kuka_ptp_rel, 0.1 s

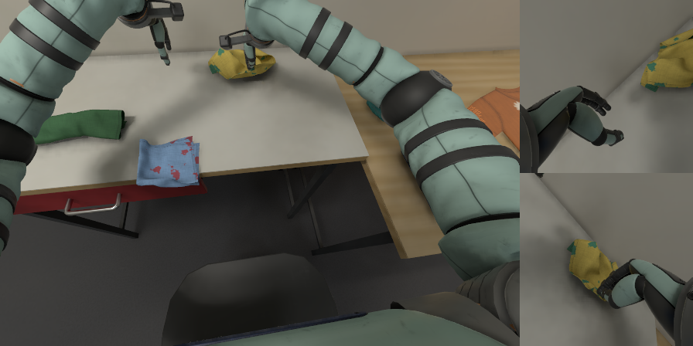R joints 87 35 -52 81 75 -98 84, 671 -63 908, 2 0 -100, 100 5 2, 0, tips 11 42 100, 17 40 102, 4 47 104. L joints 83 40 -39 83 77 -110 86, 678 141 950, 2 1 -100, -100 -9 -2, 39, tips 13 -14 105, 18 -66 105, 3 -66 105. Torso joints 155. Base. Head -8 50. Camera 193 -10 1244, 43 -9 -90, -13 -99 3

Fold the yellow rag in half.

R: PTP_REL {A1 0.70, A2 0.58, A3 0.51, A4 0.27, A5 1.25, A6 -1.02, A7 0.00}
L: PTP_REL {A1 0.00, A2 0.02, A3 0.00, A4 0.07, A5 0.03, A6 -0.05, A7 0.06}
L: GRIP(40.0)
